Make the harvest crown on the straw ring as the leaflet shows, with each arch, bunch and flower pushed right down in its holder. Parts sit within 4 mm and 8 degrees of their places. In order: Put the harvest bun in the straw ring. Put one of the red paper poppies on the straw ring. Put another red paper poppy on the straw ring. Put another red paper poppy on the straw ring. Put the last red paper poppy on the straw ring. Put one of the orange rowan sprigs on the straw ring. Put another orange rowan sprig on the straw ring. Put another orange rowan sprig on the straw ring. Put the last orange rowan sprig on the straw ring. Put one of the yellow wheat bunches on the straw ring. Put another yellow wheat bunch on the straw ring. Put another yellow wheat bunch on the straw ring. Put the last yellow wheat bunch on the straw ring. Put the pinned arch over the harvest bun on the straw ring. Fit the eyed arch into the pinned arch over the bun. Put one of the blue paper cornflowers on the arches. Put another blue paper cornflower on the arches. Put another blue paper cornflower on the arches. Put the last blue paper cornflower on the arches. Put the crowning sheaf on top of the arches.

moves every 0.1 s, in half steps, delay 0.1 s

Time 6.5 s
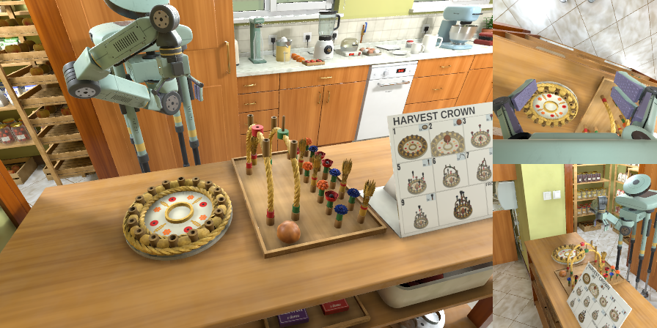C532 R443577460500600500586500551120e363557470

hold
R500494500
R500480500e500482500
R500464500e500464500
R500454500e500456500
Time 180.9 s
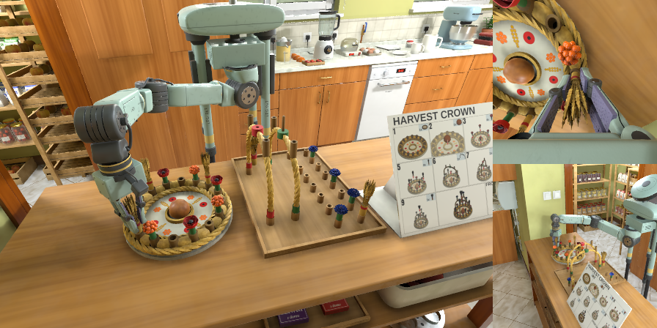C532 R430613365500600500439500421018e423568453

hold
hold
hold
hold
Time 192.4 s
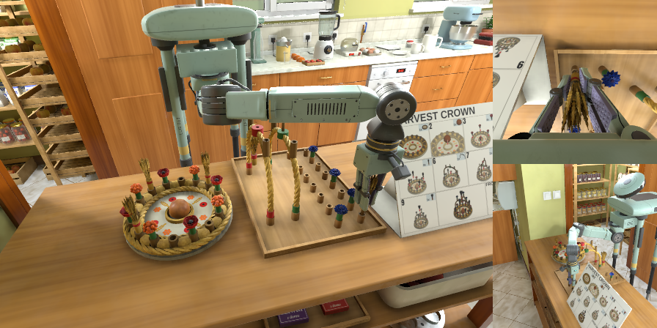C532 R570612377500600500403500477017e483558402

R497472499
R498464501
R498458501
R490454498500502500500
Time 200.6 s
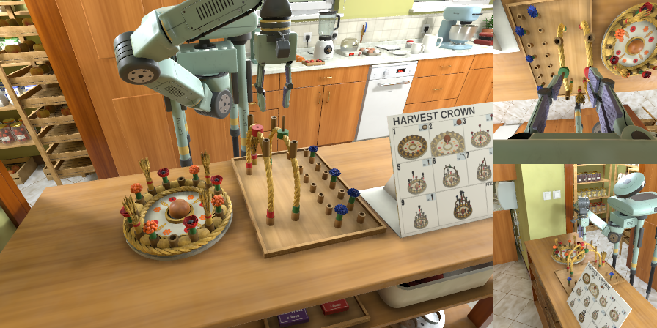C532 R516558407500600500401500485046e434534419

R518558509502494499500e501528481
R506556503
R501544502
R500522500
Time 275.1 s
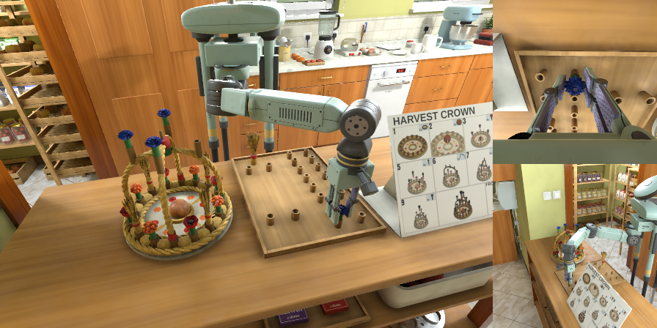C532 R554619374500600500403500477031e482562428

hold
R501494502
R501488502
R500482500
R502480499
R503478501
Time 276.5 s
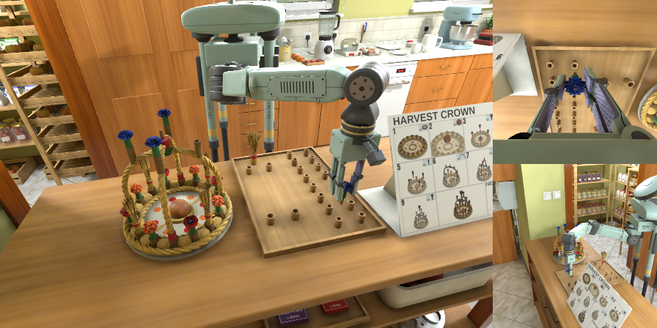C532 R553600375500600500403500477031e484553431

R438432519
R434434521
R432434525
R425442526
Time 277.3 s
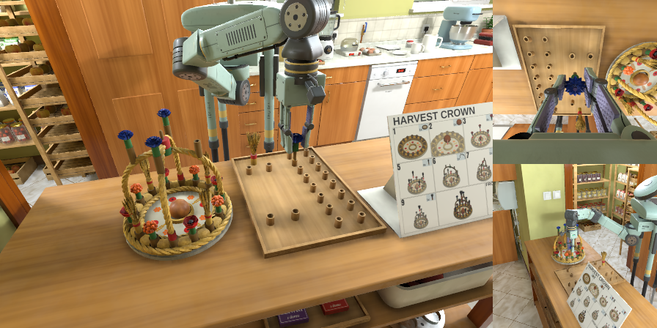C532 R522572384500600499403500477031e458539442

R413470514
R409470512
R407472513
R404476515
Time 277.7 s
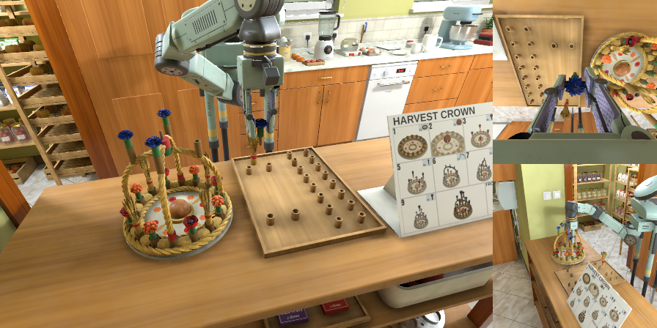C532 R502565388500600499403500477031e445537449

R398478517
R407486513
R415494506
R426500501
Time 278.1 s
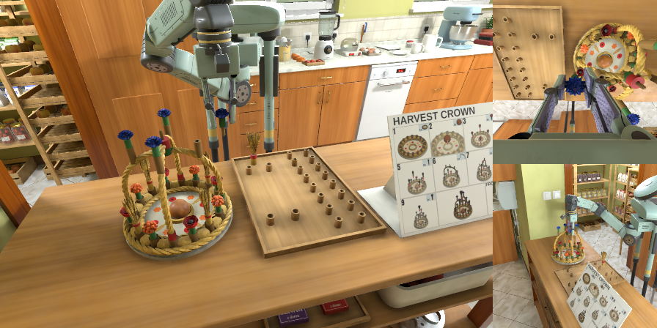C532 R481560391500600500403500477031e433537458

R443504499
R463512499
R481520499
R493514499
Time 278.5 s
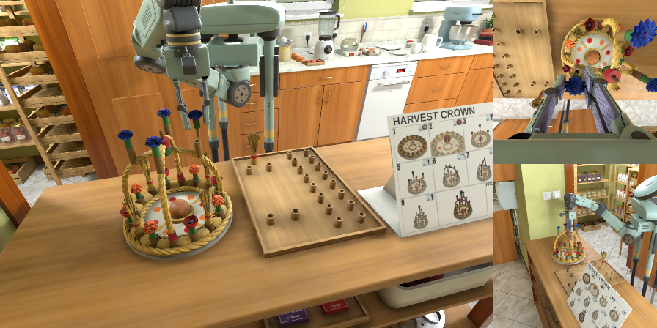C532 R468561391500600500403500477031e427538462

hold
R500500500
hold
hold
R502506499
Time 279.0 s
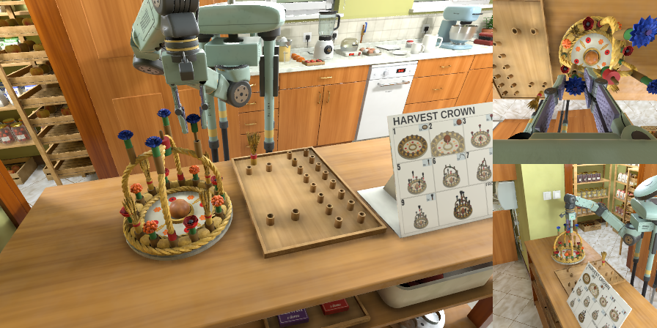C532 R467563391500600500403500477031e426539462

R503512501
R501516502
R500518500
R500518500
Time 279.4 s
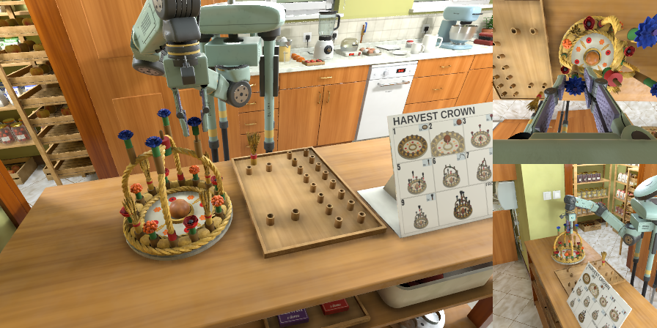C532 R468565391500600500403500477031e426540462

R500518500
R500516500
R500512500
R500508500
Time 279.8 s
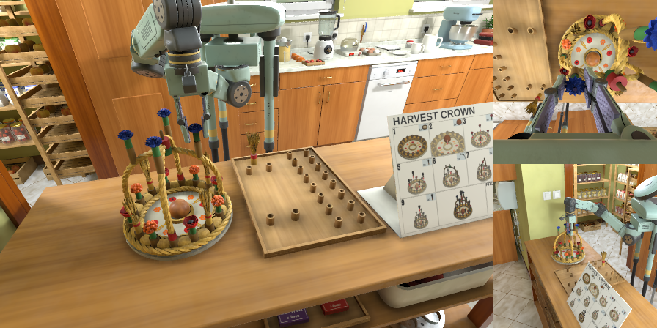C532 R468569391500600500403500477031e424542462

R500510500
hold
hold
R499504498
R499500498502500499523
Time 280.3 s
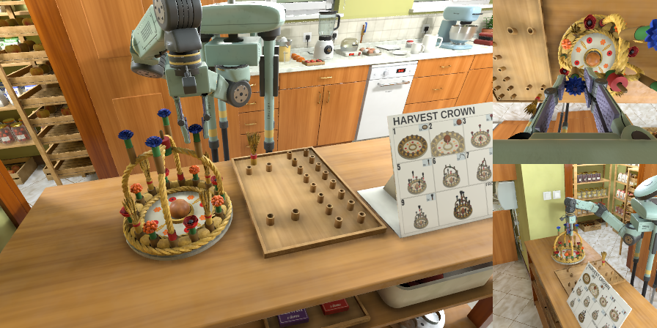C532 R468569391500600500403500477031e424542462

hold
R500498500
hold
hold
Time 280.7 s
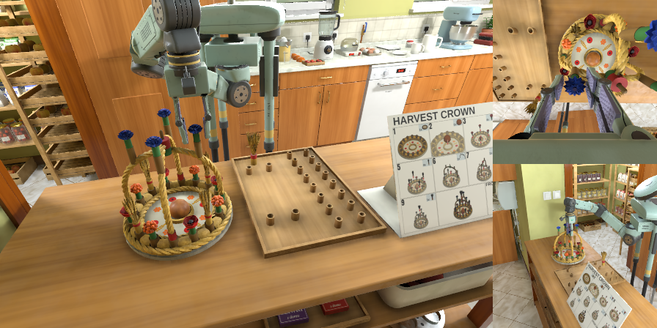C532 R467569391500600500403500477043e424542462

hold
hold
hold
R502482499
R502462499
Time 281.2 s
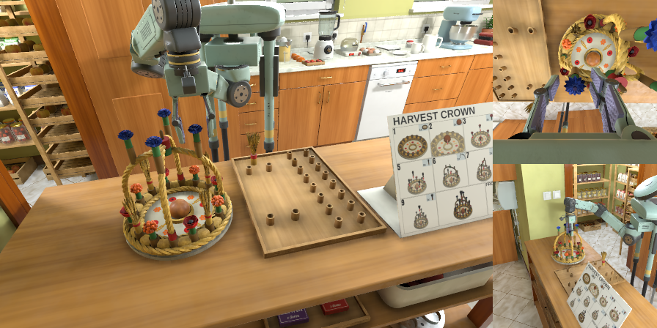C532 R467569391500600500403500477054e424542462

R503450501
R503448505500500500505
R510458511
R521472518498504501500
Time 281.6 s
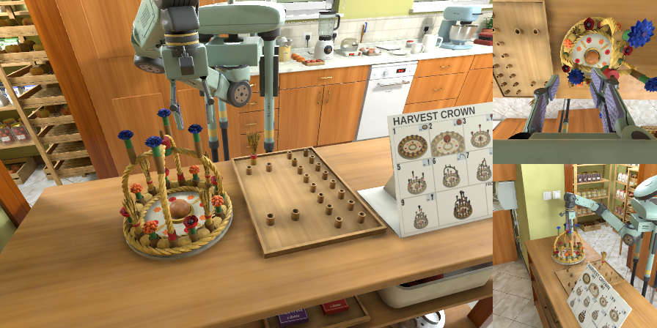C532 R468559391500600500403500477056e428538462

R531488533498508501500
R540500549498512501504
R548510561497516499500
R552516568497516499505
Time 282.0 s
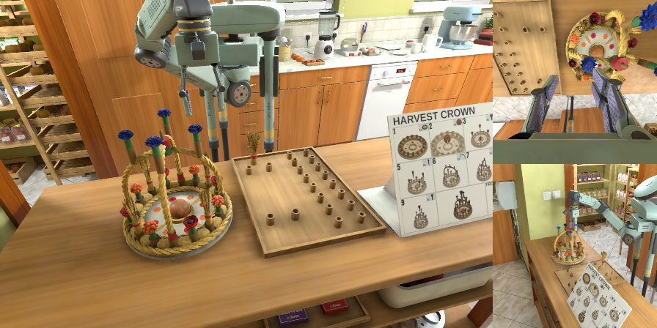C532 R474556398500600499402499483063e428534465

R552520577497518499500e476504524
R549524580497518499506e473516514
R543534581497518499500
R537540578499520498506e476508526
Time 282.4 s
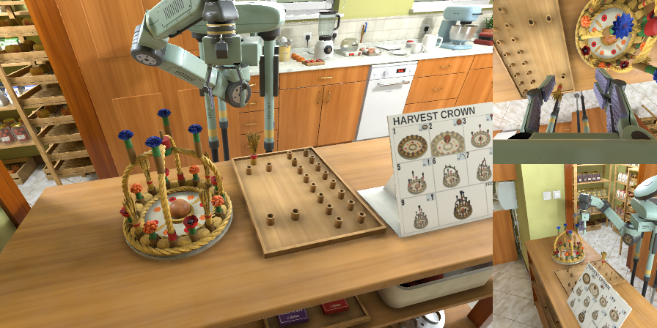C532 R486560415499600495400499496071e423534471

R533546580499520498500e474526511
R532550578497518499505e477526508
R534552577497518499500e484512513
R533550575497518499503e489518497
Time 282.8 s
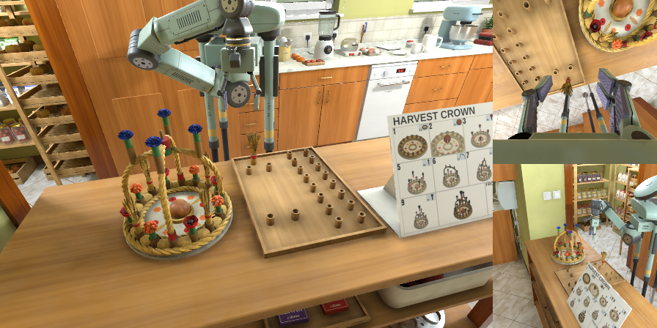C532 R493570432498600492401499510080e418538475

R532558569497516499500e491520491
R527570560499514498500e494520485
R516584543502510499500
R507596526502506499500e490534485
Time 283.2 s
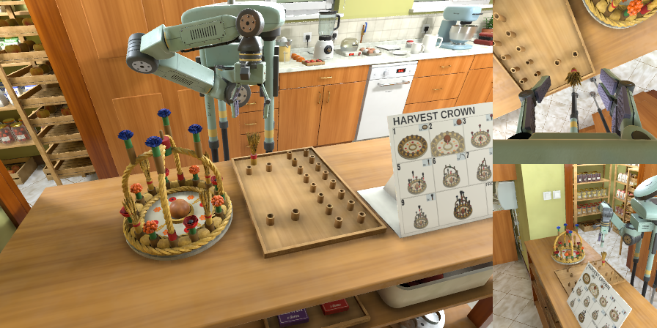C532 R500583447497599490403500523083e416541474

R502594512e488560468
R500584504500500500504e490564464
R502572499
R503558496
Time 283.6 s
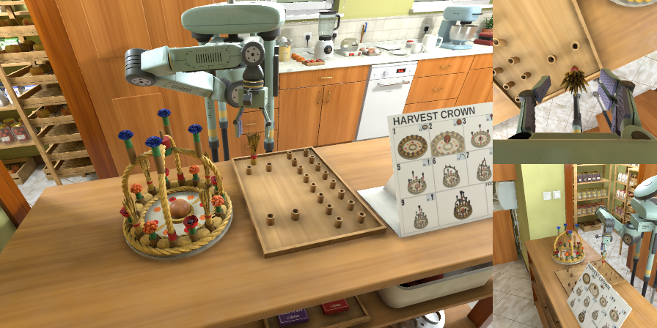C532 R501603451497599490403499526083e414551469

R502542499
R503530501499500498497
R502516499
hold
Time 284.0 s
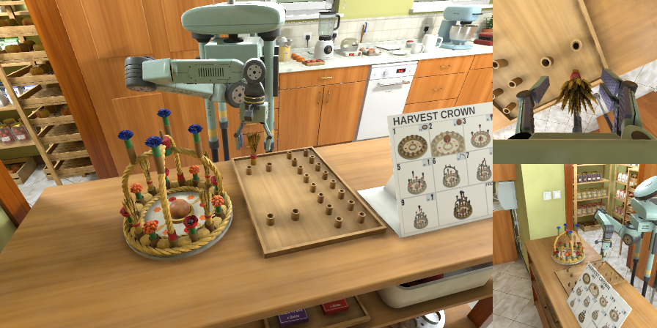C532 R502613450497599490403500525087e414554467

hold
hold
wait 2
R497500504500500500479
R494500506
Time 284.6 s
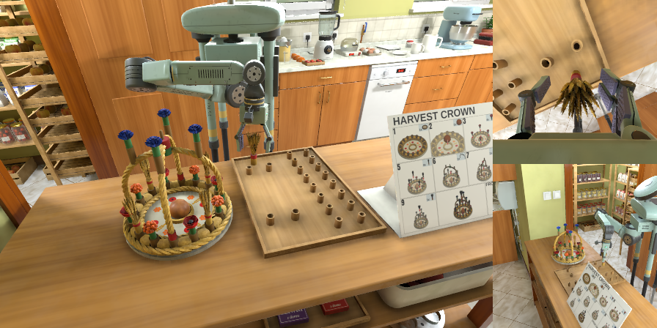C532 R502614450497599490403500525084e414555467

hold
hold
hold
hold
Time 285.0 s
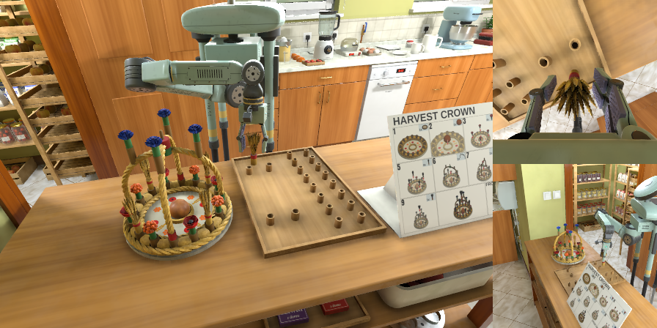C532 R501614451497599490403500526063e413555468

hold
hold
R503500501
R503500501500500500474
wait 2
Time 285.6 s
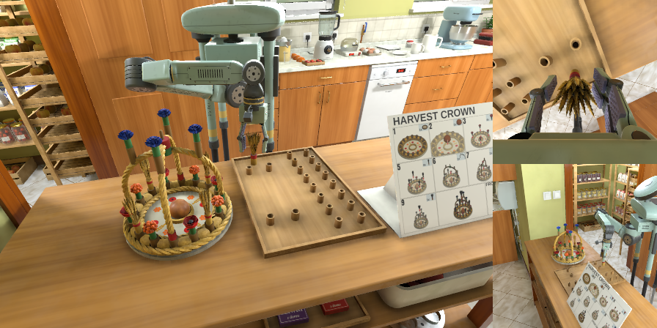C532 R501614451497599490403500525062e413555467

hold
hold
hold
hold
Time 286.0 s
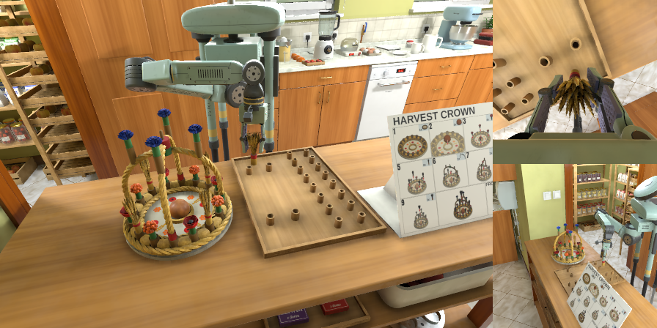C532 R501614451497599490403500525043e413555467

hold
hold
hold
hold
hold
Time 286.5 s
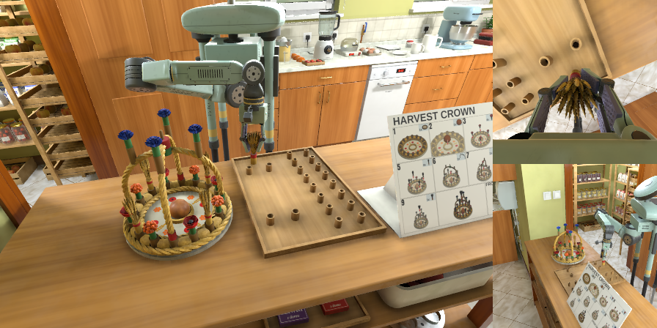C532 R501614451498599490403500525039e413555467

R499494503
R499490503
R499486503
R498480501
R498476501
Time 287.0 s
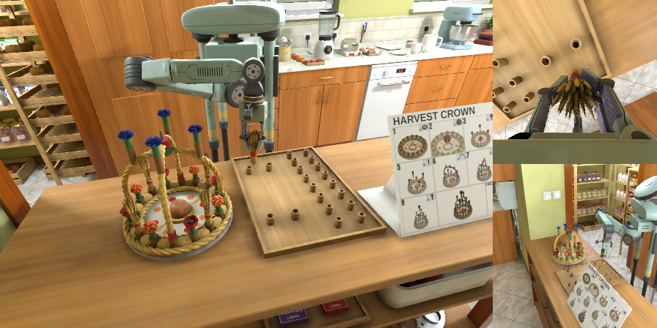C532 R501612451498599489403501525039e413554468

R499476503
R498472501
R498472501
R500470500e503494496
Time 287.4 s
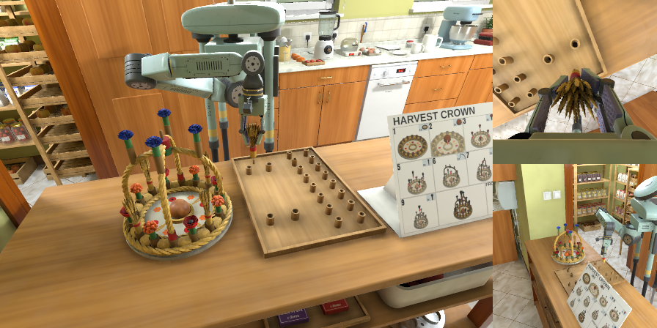C532 R501606452497599490403500525039e413552469

R501472497
R501484497
hold
hold
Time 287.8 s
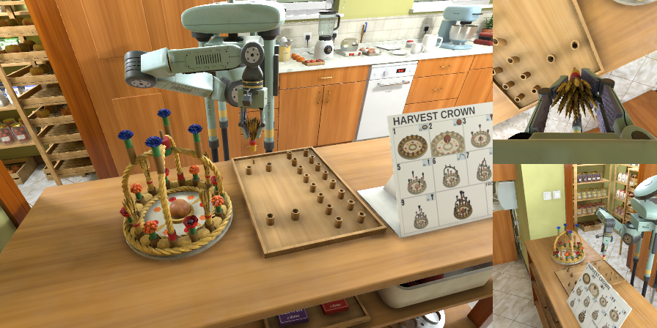C532 R501601451497599490403500526039e414551469

R494476494
R489450488
R484430483
R482420483
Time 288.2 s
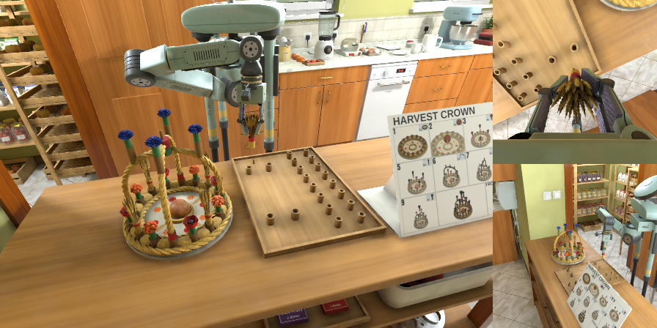C532 R500596450498599490403500525039e413550470

R477412478
R473408474501500502500e506482508
R466412466
R461420457
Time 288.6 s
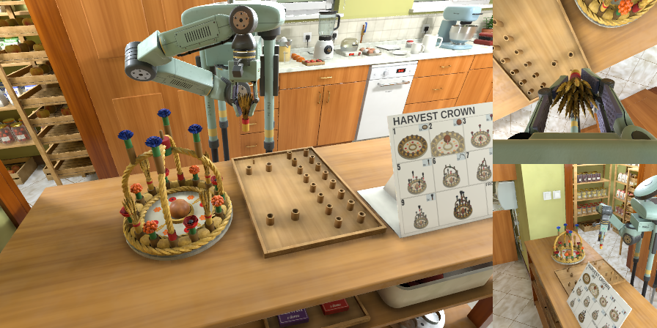C532 R495577445498599490403500525039e414546473

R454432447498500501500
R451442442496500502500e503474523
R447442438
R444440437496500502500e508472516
